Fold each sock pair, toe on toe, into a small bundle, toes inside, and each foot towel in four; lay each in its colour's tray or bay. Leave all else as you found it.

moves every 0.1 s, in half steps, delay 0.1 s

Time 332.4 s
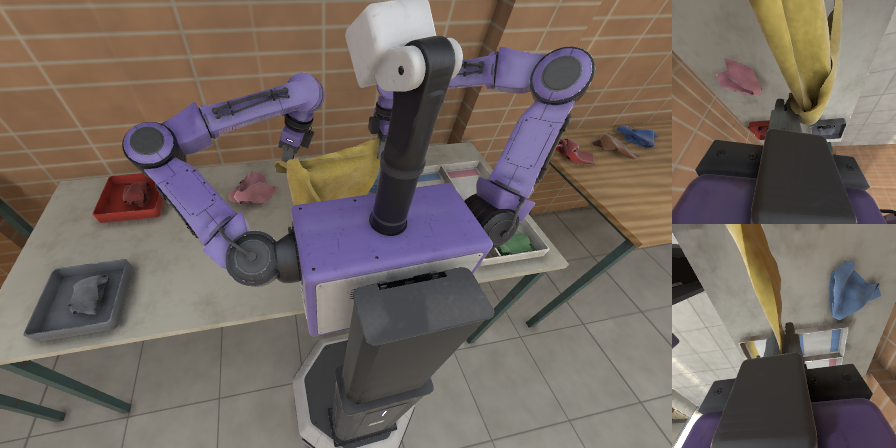C550 R536646438502600498479502598007e604568395 L468645425471595505470496405002e413602379

L487504499470588510500e501496497
L484504498467590509500e500494496
L482502499466590507500e498496494
R516500507 L484502498464590506500e498498496
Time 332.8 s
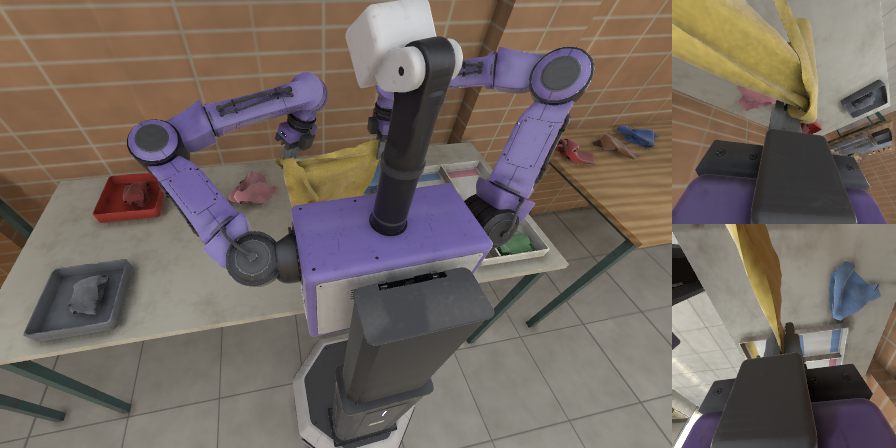C550 R535646438502600498479502598007e604568395 L469645425469595503429479433002e415601380

L485504500466588506500e498496496
L485504500466588506500e500494496
L483506501466588506500e498496496
L482504499466590506500e498496494
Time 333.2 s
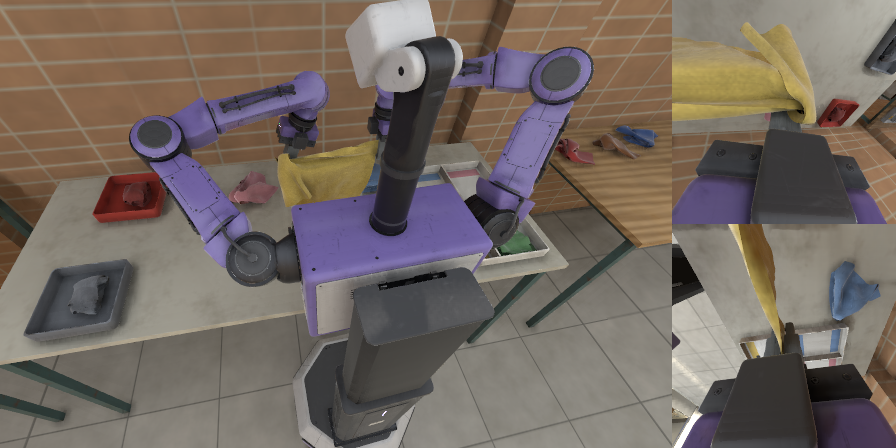C550 R535646438502600499479502598007e604568395 L469645425467594499407468481002e417599380

L482504499465590504500e496498495
L484504498461588501500e496500495
L487504499461588499500e497502497
L487504499461588499500e498498496
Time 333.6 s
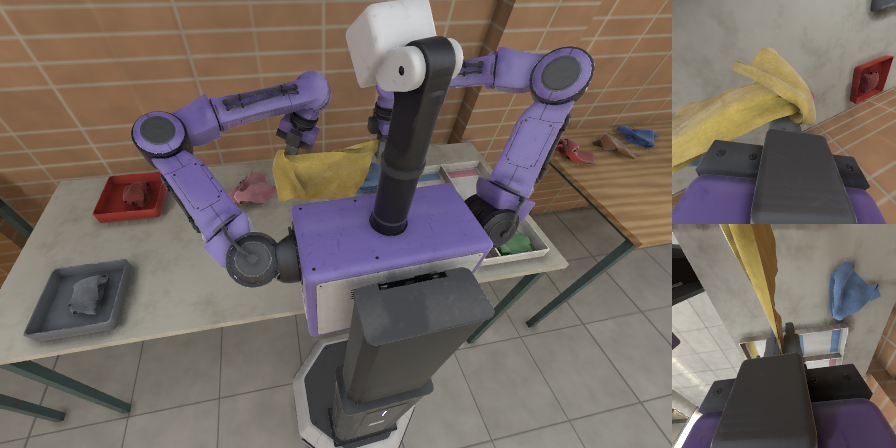C550 R535646438502600499479502598007e604568395 L469645425465593496414469541002e419597381

L487504499461588499500e497498497
L487502499462586498500e498496496
L488502498462586498500e498498496
L487504499462582498500e496506500
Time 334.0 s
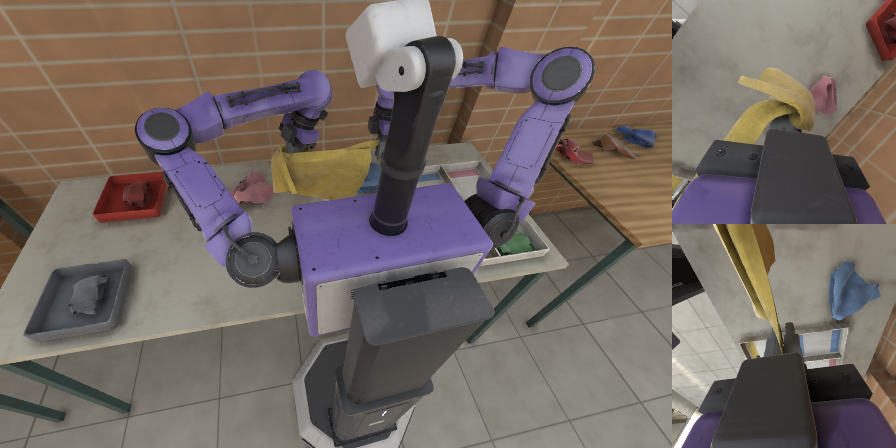C550 R536646438501600498479502598007e604568395 L469645425463593492440483578001e420595382

L488504498473560498500e492510501
hold
L487504499
hold
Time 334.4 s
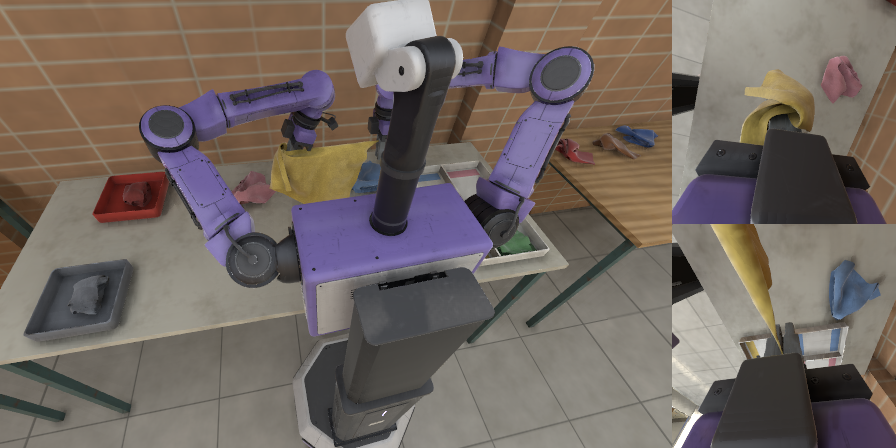C550 R536646438503600499479502598006e604568395 L469645425460591490472498596001e422595383

hold
hold
hold
hold
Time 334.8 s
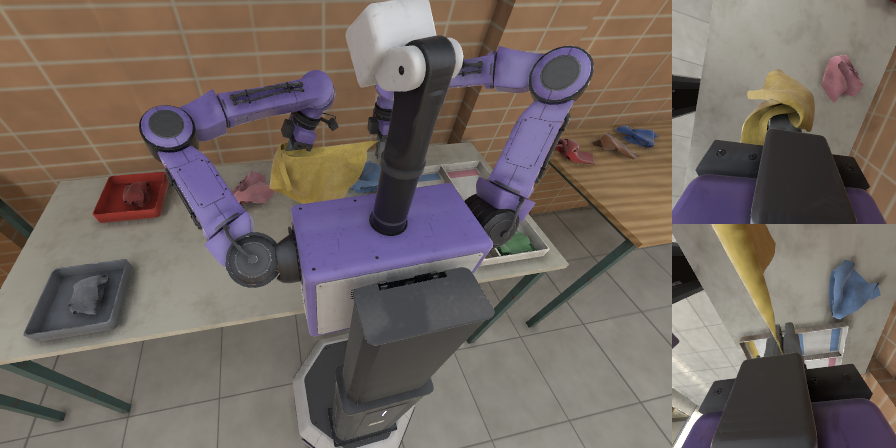C550 R536646438503600499479502598006e604568395 L469645425460591490472499596001e422595383

hold
hold
hold
hold
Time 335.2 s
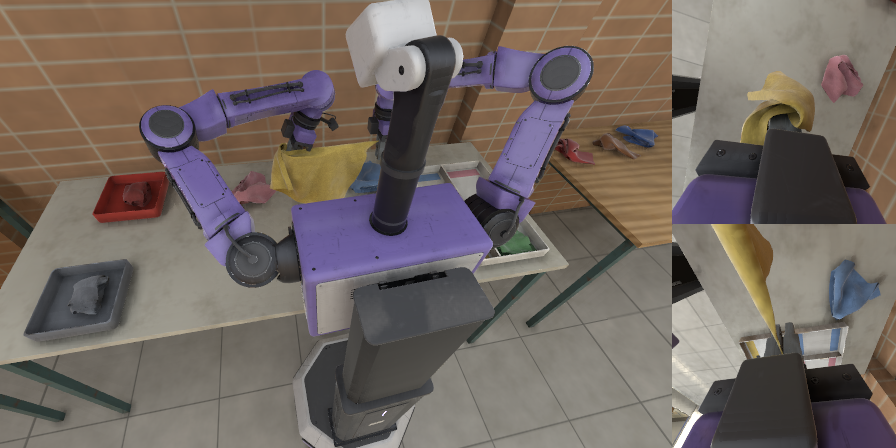C550 R536646438503600499479502598006e604568395 L469645425460591490472499596001e422595383

hold
hold
hold
hold
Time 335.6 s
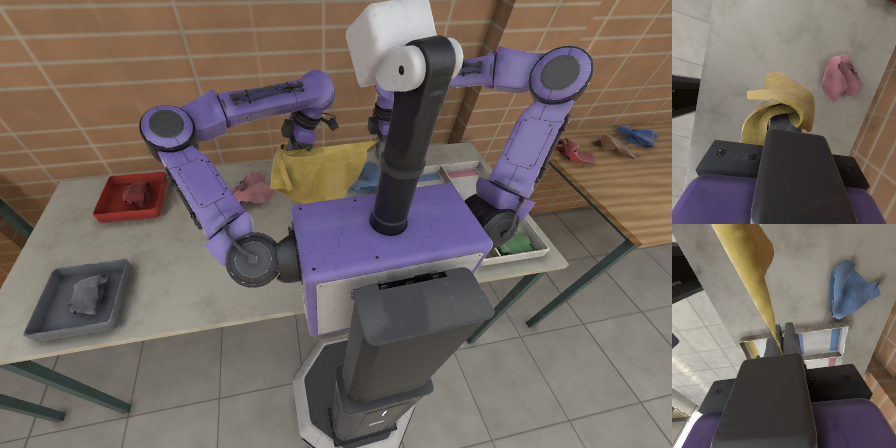C550 R536646438503600499479502598006e604568395 L469645425460591490472499596001e422595383

hold
hold
hold
hold
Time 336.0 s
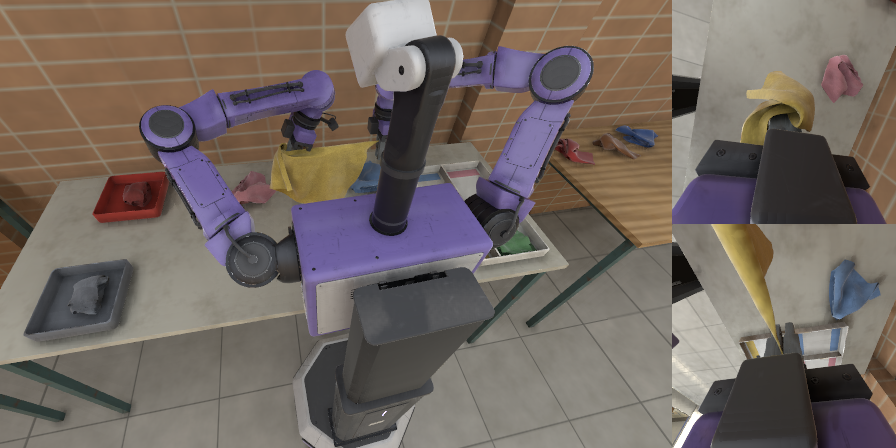C550 R536646438503600499479502598006e604568395 L469645425460591490472499596001e422595383

hold
R502504504e512510508 L487502499
R491508499e507512517 L489500500
R480508498e504516524 L491498499
R471508497e495512524 L494496500
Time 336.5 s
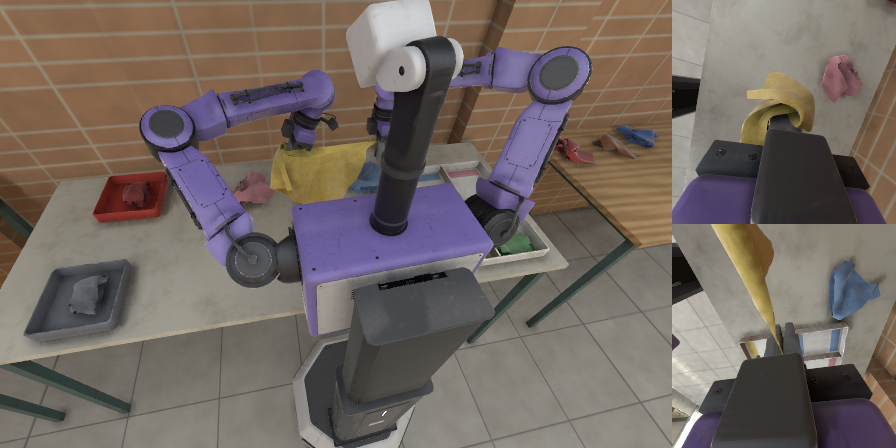C550 R534646438503600499479502598006e603569397 L468644425460591490473499596002e421595382

R468508496e486508519 L497494499
R468510496e482504514 L500490500501502497500
R472512494499500509500 L503486501504498488500
R476514495497500514500 L505482502505492476500
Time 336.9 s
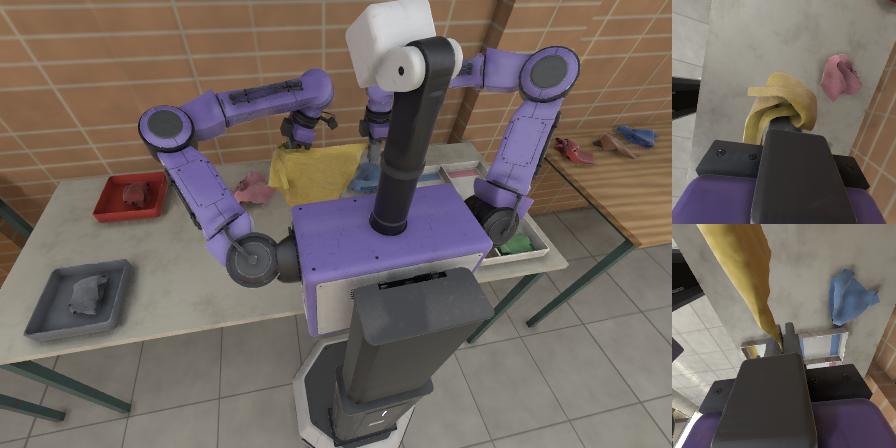C550 R529648438502600499480502598006e600570400 L468644425460591491474499597002e421595382

R479514496496500517500 L505476502507488469500
R481514495496500517500 L507472501506486467500
R481516497496500517500 L506468500508486467500
R482516499496500517500 L506466500508486467500
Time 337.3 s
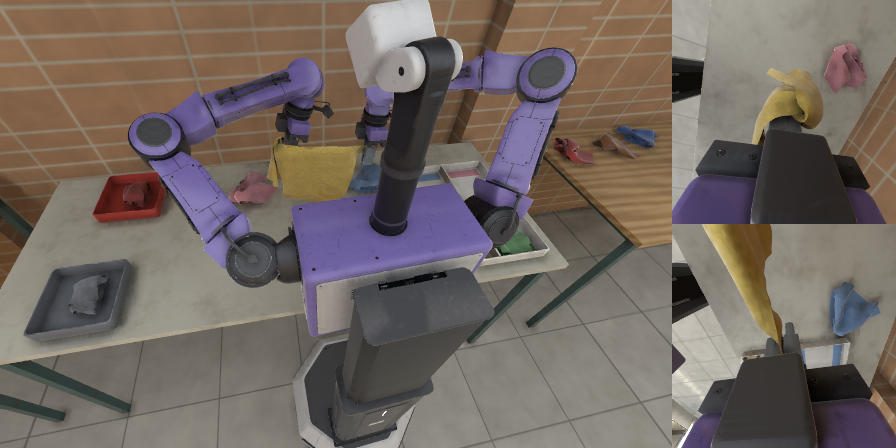C550 R525650437494600497479502598006e602571402 L469640425476597492468500595002e416597379

R484518498496500517500 L506464500508486467500
R485516500498500516500 L505464502506486467500
R487516499498500516500 L504466500506486467500
R487514499498500516500 L503466501508486467500
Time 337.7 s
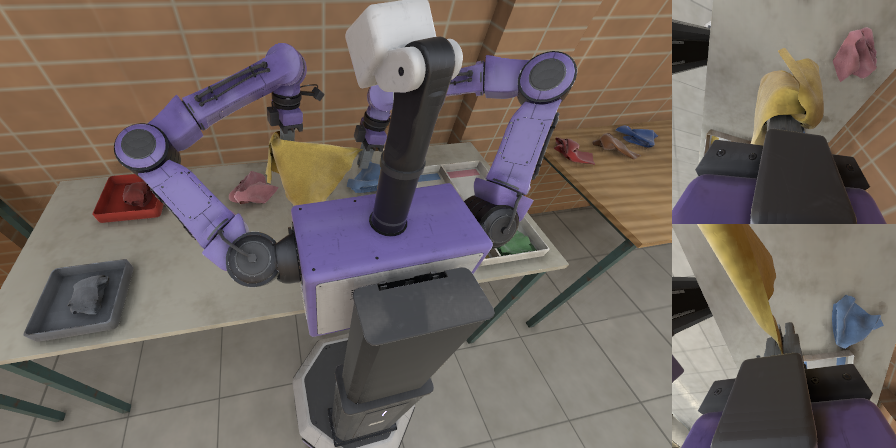C550 R522653436484599495479502598006e604574404 L470634425496600496461502592002e411600375

R490514497496500517500 L502470499508486467500
R490514497496500517500 L503474497507486465500
R491512499496500517500 L503480497505486465500
R493510499498500516500 L504484498507486469500
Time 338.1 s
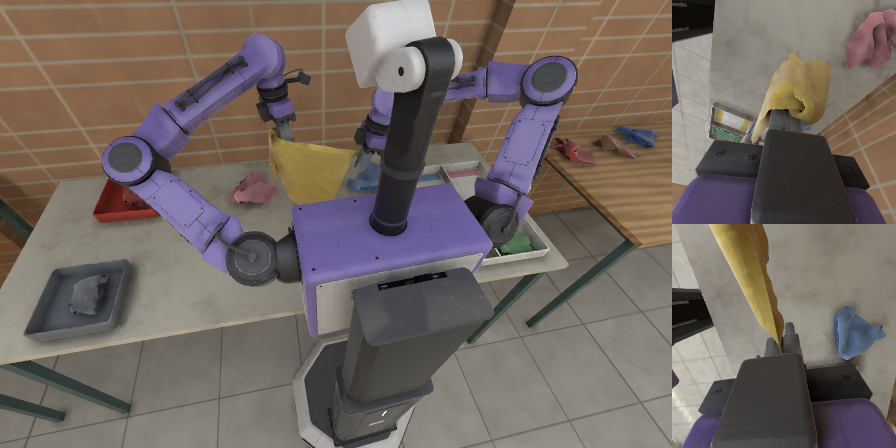C550 R520655436475596493479502598006e608577406 L471628425517599501454507588002e406604370

L502492499504490479500
hold
R500500500
hold
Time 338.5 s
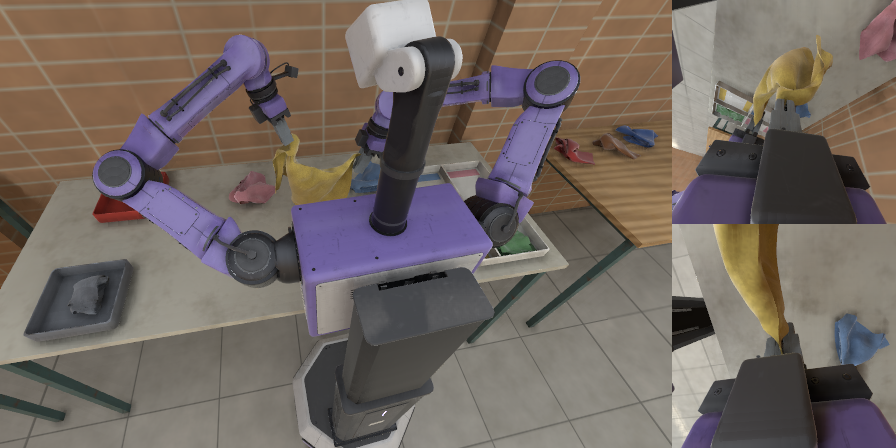C550 R519657436468594492479501598006e611579407 L472626425531595505449511585002e402608366

hold
hold
hold
R507498501500500496500 L497502499500504504500
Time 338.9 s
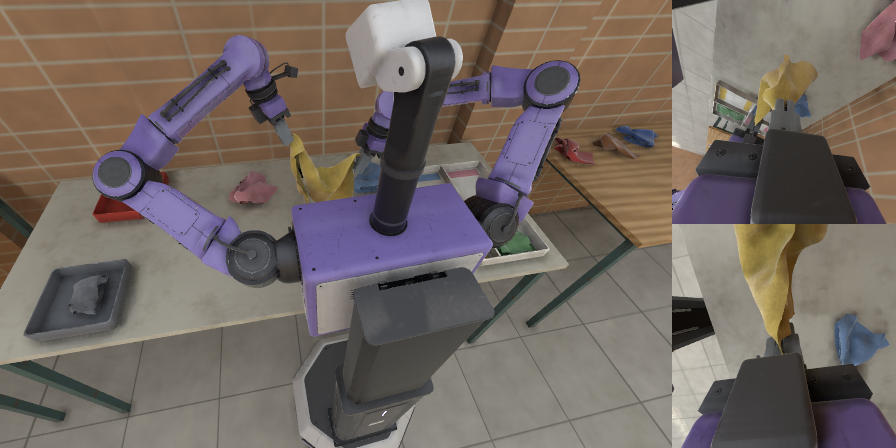C550 R519657436468594492479501598006e611579407 L472626425531595505449512585002e402608366

R514494503501500493500 L495506498499506509500
R521492504502500488500 L493512499499508513500
R525492503502500488500 L493514499499508513500
R528492504501500487500 L493516499497508514500e505502511
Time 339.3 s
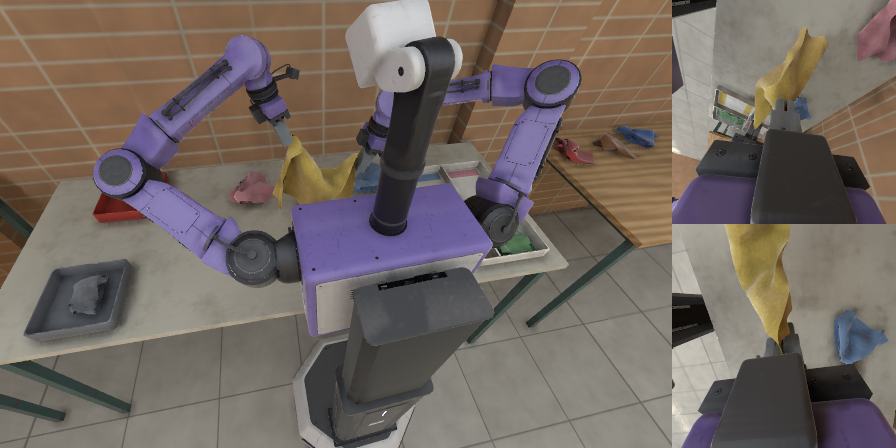C550 R521656437471596493479501598006e611578406 L471627425527596504451510587002e403608367

R528490506502500488500 L490518497497508514500
R529490508504500488500 L490520497498510516500
R528490506504500488500 L490520497498510516500
R530490505503500486500 L490520497500510515500
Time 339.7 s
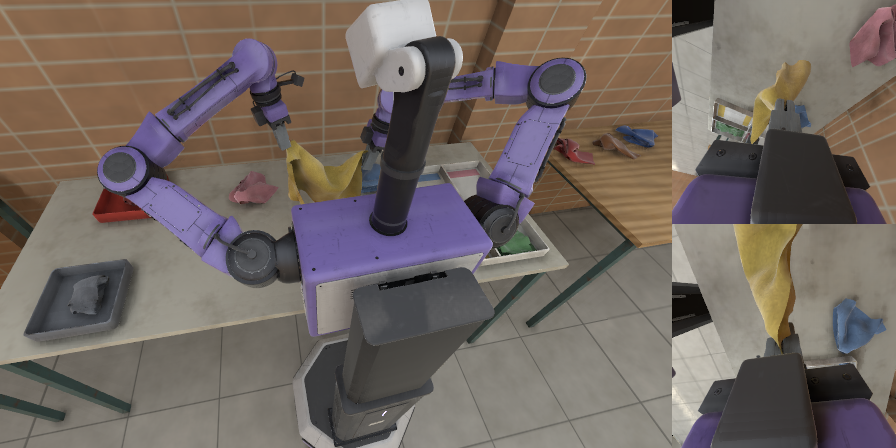C550 R526655438478597494479502598006e611577404 L469631425519598501455507589002e404608369

R533488506501500487500 L490520496500508515500
R533490506501500487500 L488522496499508513500
R532490504503500486500e504496490 L488520498497508514500
R530490505503500486500e503494490 L489520500497510514500
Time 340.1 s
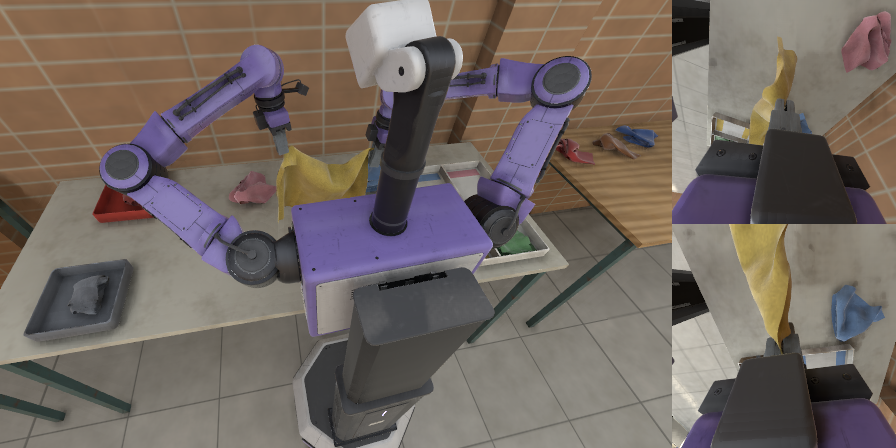C550 R532653439487599495479502598006e611575401 L467635424509600500460503592002e405607370

R528490506504500488500 L491518499498510516500
R526490505504500488500 L493516499498510516500
R525490503504500488500 L493514499497508514500
R520492501501500487500 L495510498499508513500
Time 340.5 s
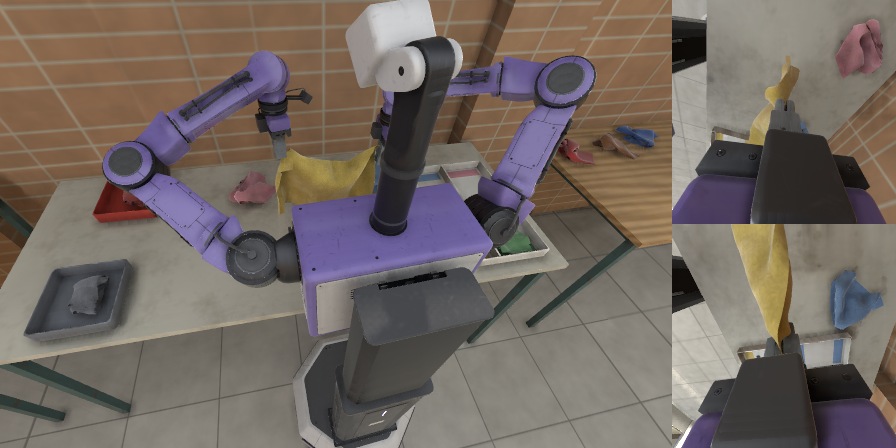C550 R537651440493600497479501598006e611574400 L465638424501600498465502594002e405607371

R516492502502500488500 L497506499499508513500
R509494501501500491500
L500500500
hold
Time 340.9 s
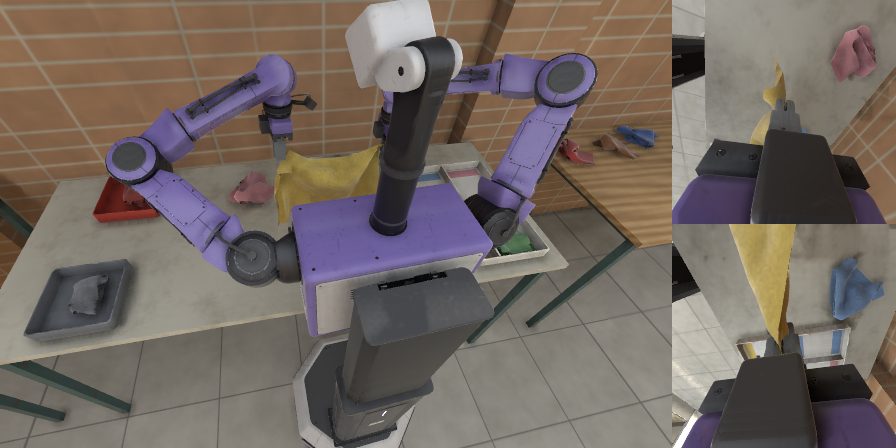C550 R540650440501600498479502598006e609572398 L465639424493600498469500595002e407605373

hold
R500500500
hold
hold
